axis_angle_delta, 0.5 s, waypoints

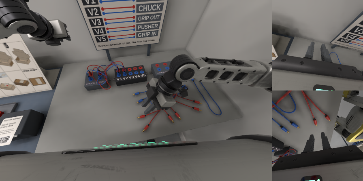R 252 -55 96, -20 44 -87, -97 -22 11, 24. L 555 300 240, 76 13 -64, 17 -98 0, 23. Base. Head -3 57. Camera 109 -4 460, 54 -3 -84, -6 -100 0

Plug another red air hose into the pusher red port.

right position: -1.0 0.4 -2.5; rotation: 0.84 0.13 -0.52 4.5
left position: 0.0 0.0 -0.1; rotation: 0.50 -0.49 0.71 0.1
base: 0.0 0.0 0.0
head: 0.1 -0.1
